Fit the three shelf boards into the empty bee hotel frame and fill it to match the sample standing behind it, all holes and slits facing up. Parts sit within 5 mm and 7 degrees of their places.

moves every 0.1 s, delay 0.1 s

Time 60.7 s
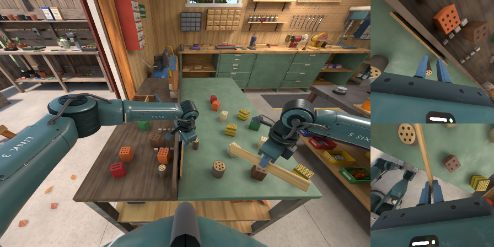C540 R569602315500600500576500565007e628545268 L496618354490597520454477586023e437545310 E500540

L501500500497518502500
L500500500497517502500
L499500500497518502500
L500500500497518502500
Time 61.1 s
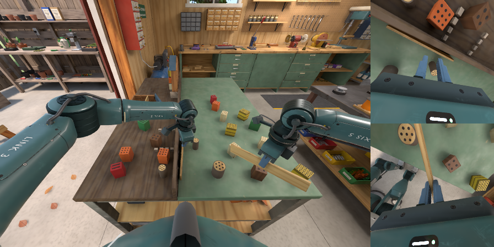C540 R569602315500600500576500565007e628545268 L496618354492598518478480596023e437545310 E500540

L500500500497518502500
L500500500497518502500
L500500500497518502500
L500500500497518502500
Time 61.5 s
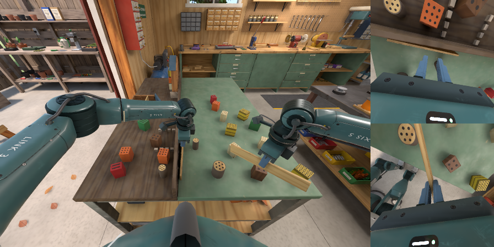C540 R569602315500600500576500565007e628545268 L496618354494599516505485599023e437545310 E500540

L501500500498518502500
L500500500498518502500
L500500499497518502500
L499500500497517502500
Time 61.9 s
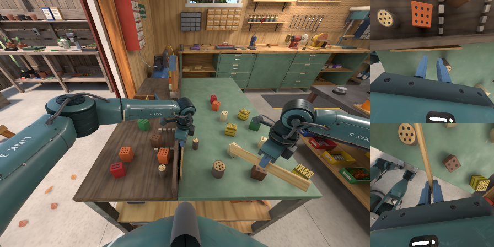C540 R569602315500600500576500565007e628545268 L496618354495599513531489594023e437545310 E500540

L500500500497517502500
L500500500497518502500
L500500499497518502500
L500500499497518502500
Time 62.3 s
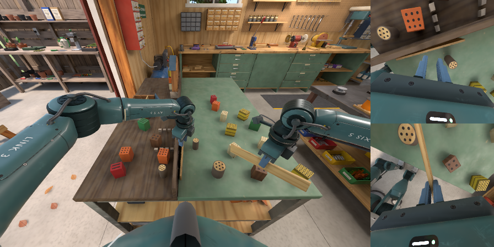C540 R569602315500600500576500565007e628545268 L496618354495599510554494584023e437545310 E500540

L500500499497518503500
L500500500497518503500
L499500500497517502500
L499500500497517502500
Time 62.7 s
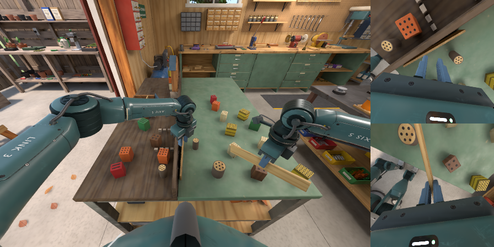C540 R569603315500600500576500565007e628545268 L496618354494600507574500567023e439545310 E500540

L499500500497518502500
L500500500497518502500
L500500500497518502500
L500501499497518502500
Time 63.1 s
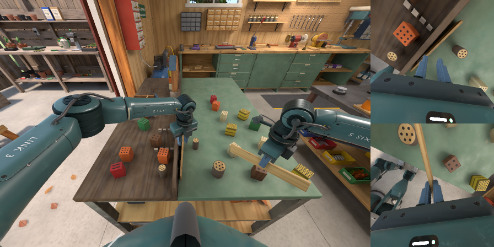C540 R569602315500600500576500565007e628545268 L496618354493600504589505545023e440545310 E500540

L499501499497518502500
L499500500497518502500
L499500500497518502500
L500500500497518502500
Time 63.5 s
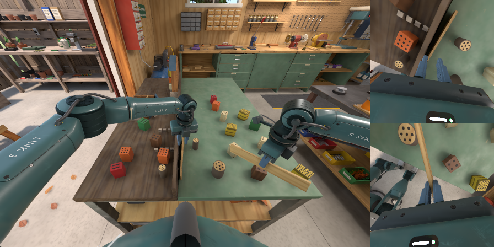C540 R569602315500600500576500565007e628545268 L495618354491600502598509520023e442545310 E500540

L499501500497518503500
L499502500497517502500
L499510500498511501500
L500516500
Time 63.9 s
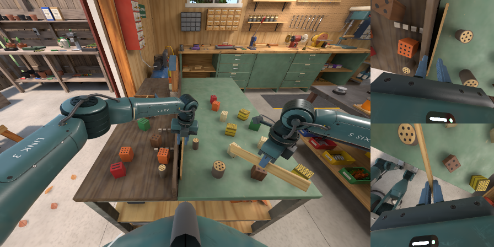C540 R569602315500600500576500565007e628545268 L495619354488599500599512497023e444546310 E500540

L500513500
hold
hold
hold
L501506500
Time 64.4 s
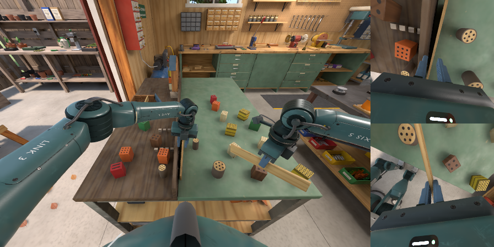C540 R569602315500600500576500565007e628545268 L495623354488599500599512496023e444548310 E500540

L502512500
L502517500
L501517501
L500518500
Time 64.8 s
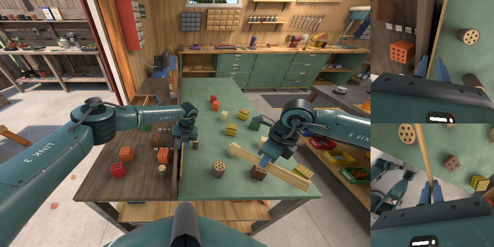C540 R569602315500600500576500565007e628545268 L495629354488599500599512496023e446552310 E500540

L500518500
L500519500
L500518500
L500518500
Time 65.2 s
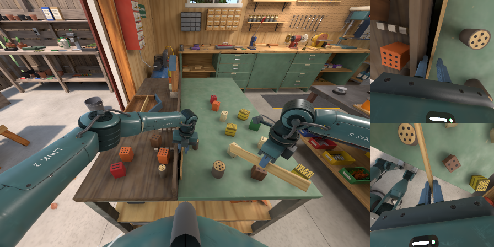C540 R569602315500600500576500565007e628545268 L495637354488599500599512496023e448556309 E500540

L500516500
L500514500
L500511500
L500506500501500500500
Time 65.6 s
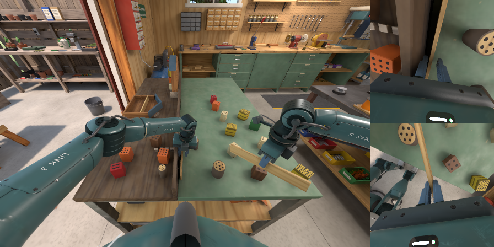C540 R569602315500600500576500565007e628545268 L495643354488599500599512496023e450560308 E500540

hold
hold
hold
L500500500500500500477
hold
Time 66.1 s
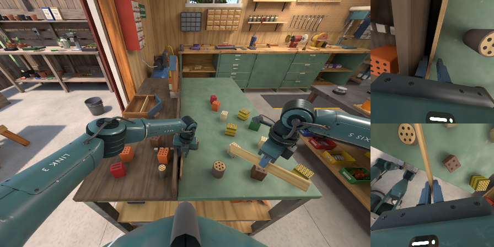C540 R569602315500600500576500565007e628545268 L495643354488599501599512496022e450560308 E500540

hold
hold
hold
hold
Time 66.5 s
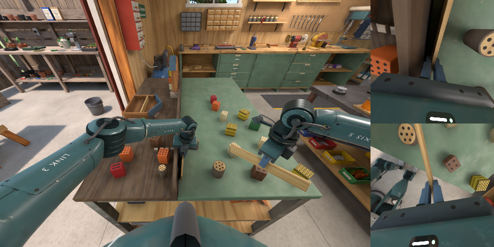C540 R569602315500600500576500565007e628545268 L495643354488599501599512496007e450560308 E500540

L501496500
L500488500
L500477500
L499466500
L500458500
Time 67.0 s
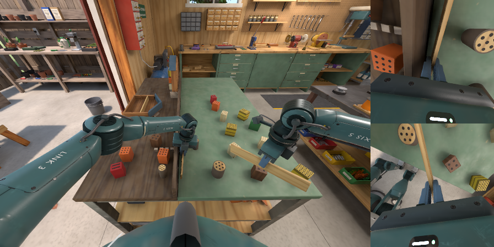C540 R569602315500600500576500565007e628545268 L495637354488599501599512496007e447555309 E500540

L500454500
L498454499
L495456497
L486463492499496500500
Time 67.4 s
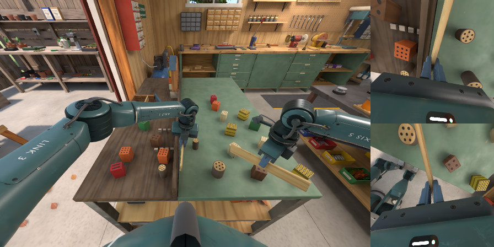C540 R569603315500600500576500565007e628545268 L495618354488599501599512496007e442544310 E500540

L474476484500491499500
Re500500501 L463488478500487498500e451486494
L456493474500485497500
L454495472500484497500
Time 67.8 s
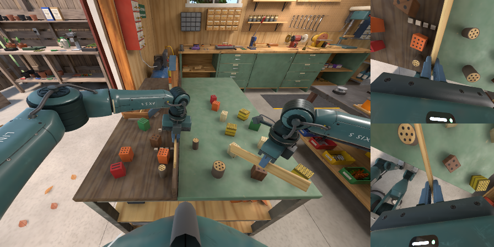C540 R569602315500600500576500565007e628544268 L483607347490600500599510510007e423537308 E500540

L452495471500484498500
L452495471500484498500
L453495472500484498500
L452496472500484498500
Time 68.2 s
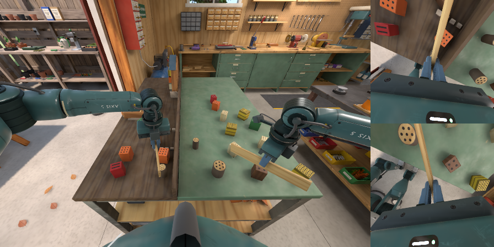C540 R569602315500600500576500565007e628544268 L464605334494600500594506532007e401535297 E500540

L452496472500485498500
L452496471500485498500e456497458
L453495472501484498500
L457496474501485498500
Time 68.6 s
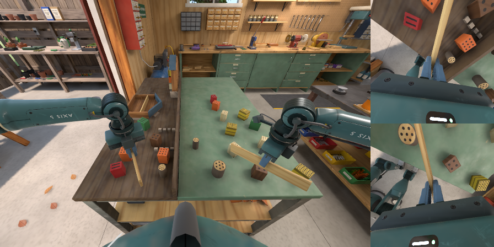C540 R569602315500600500576500565007e628544268 L444603322498600500585502553007e382535280 E500540

L465497480500489498500
L477498487499493499500
L490499494
hold
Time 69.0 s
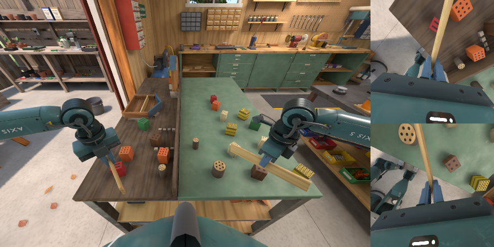C540 R570602315500600500576500565007e628544268 L432602314500600500577500564007e375536268 E500540

hold
hold
B500501502
B500504509
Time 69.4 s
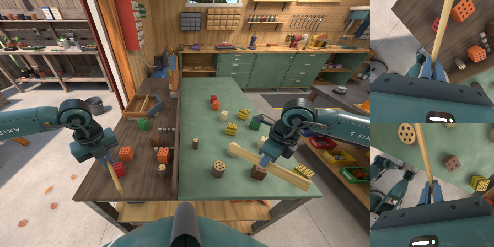C540 R569602315500600500576500565007e628544268 L432602314500600500577500564007e374536268 E500540

B500507518
B501511528
L499500500 B501515537
B501519546
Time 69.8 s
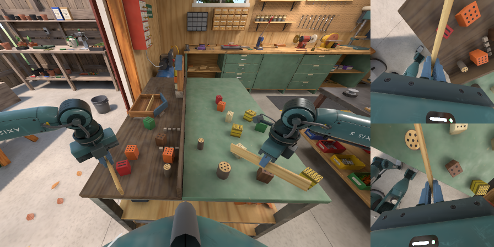C540 R569602315500600500576500565007e626544270 L432602314500600500577500564007e373536266 E500540

B501522553
B501525560
B501528567
B500529572
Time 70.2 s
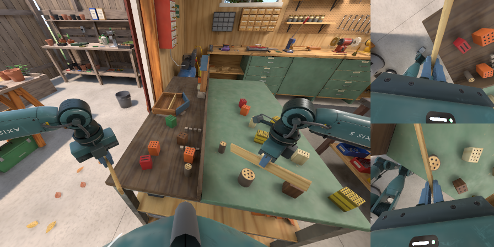C540 R569602315500600500576501565007e625544271 L432602314500600500577500564007e372536265 E500540

B500531577
R500499499501500500500 B500533581
B500534583
B500534584
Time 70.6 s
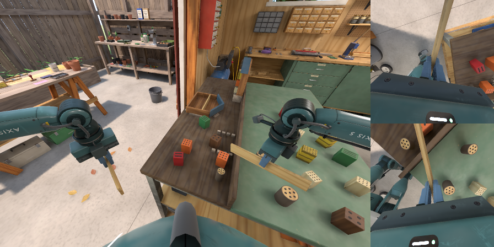C540 R569602315500600500576500565007e624544271 L432602314500600500577500564007e371536264 E500540

R500500500 B500534583
B501534583
B501533581
B500531577
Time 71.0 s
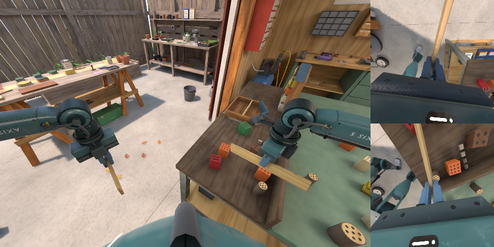C540 R570602315500600500576500565007e625544271 L432602314500600500577500564007e372536264 E500540

B500530573
B500527567
B501525562
B501522554
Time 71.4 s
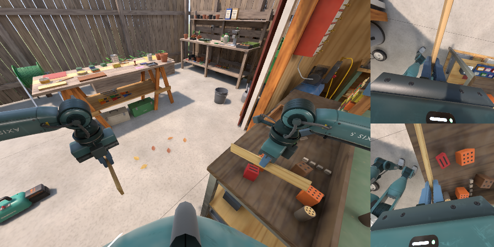C540 R570602315500600500576500565007e626544270 L432602314500600500577500564007e373536265 E500540

B501519546
B501515537
B501511528
B500508520
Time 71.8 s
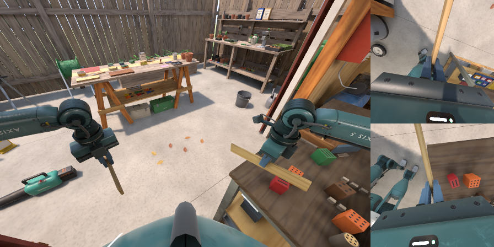C540 R570602315500600500576500565007e627544269 L432602314500600500577500564007e374536267 E500540

B500504509
B504503505
B513505507
B525510514
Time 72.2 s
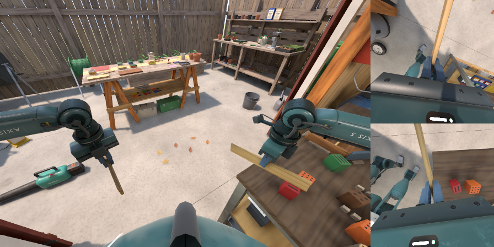C540 R569602315500600501576500565007e627544269 L432602314500600500577500564007e374536269 E500540

B537516521
B547521527
B553525532
B558527535
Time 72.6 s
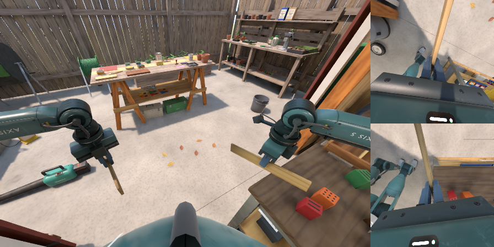C540 R569602315500600500576500565007e626544272 L432602314500600500577500564007e372536270 E500540

B560527535
B559527534
B557526533
B550523530
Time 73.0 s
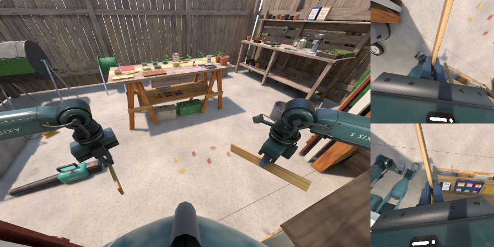C540 R569602315500600500576500565007e626544271 L432602314500600500577500564007e373536269 E500540

B543519526
B532514520
B521509513
B510504505
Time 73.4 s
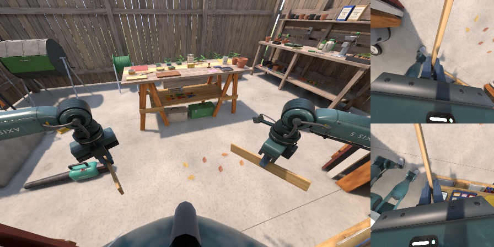C540 R570602315500600500576500565007e628544268 L432602314500600499577500564007e374536268 E500540

B505501498
B507500490
B515501483
B523501475
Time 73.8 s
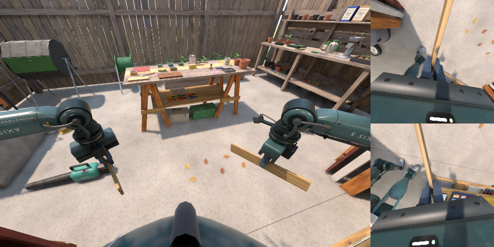C540 R569602315500600501576500565007e628544268 L432602314500600500577500564007e375536271 E500540

B530502468
B535502461
B541502454
B547501447
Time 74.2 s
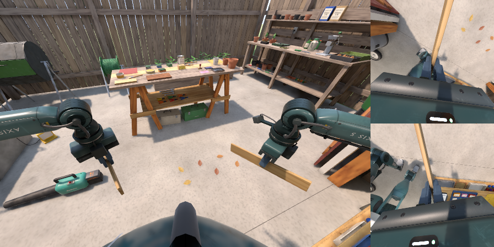C540 R570602315500600500576500565007e629544268 L432602314500600500577500564007e375536273 E500540

B552501441
B556501437
B561501432
R500500500 B565501427
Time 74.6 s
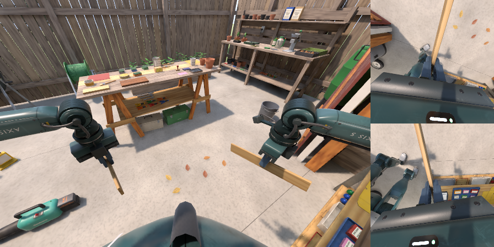C540 R570602315500600500576500565007e629544268 L432602314500600500577500564007e376536275 E500540

B568500423
B571500419
B573500418
L500500500501500500500 B574500416
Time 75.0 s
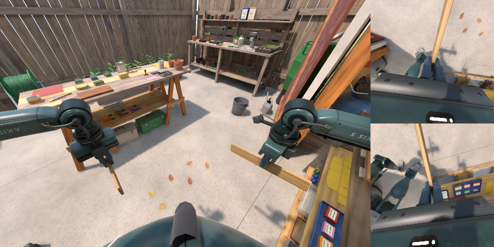C540 R570602315500600500576500565007e629544267 L432602314500600499577500564007e376536276 E500540

B576500414
B575500415
B576500415
L501499499 B575500415
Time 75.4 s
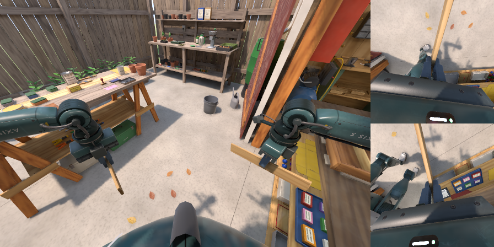C540 R570602315500600500576500565007e629544267 L432602314500600500577500564007e376536276 E500540

B573500417
B571500420
B569500423
B565501426
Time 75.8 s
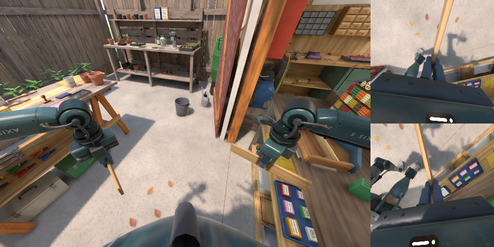C540 R570602315500600500576500565007e629544267 L432602314500600500577500564007e376536275 E500540

B562501430
B556501436
B552501441
B547501447
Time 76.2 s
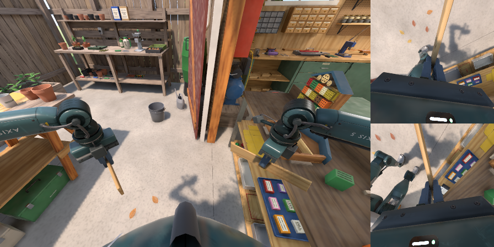C540 R570602315500600500576500565007e629544267 L432602314500600500577500564007e375536273 E500540

B541502454
B535502460
B529502467
B523501474
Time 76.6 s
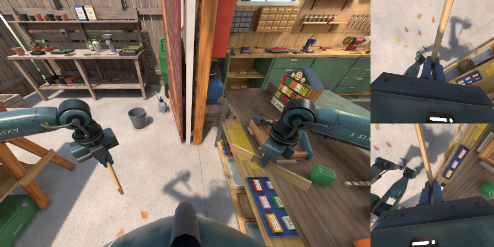C540 R569602315500600500576500565007e628544267 L432602314500600500577500564007e375536270 E500540

B516501482
B509500490
hold
hold
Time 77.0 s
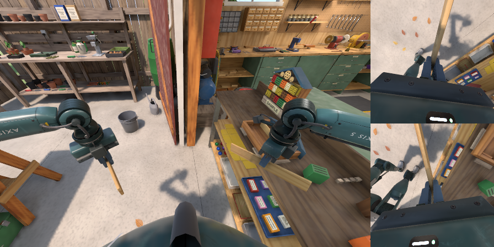C540 R569602315500600500576500565007e628544267 L432602314500600500577500564007e375536268 E500540

hold
hold
hold
B502500498
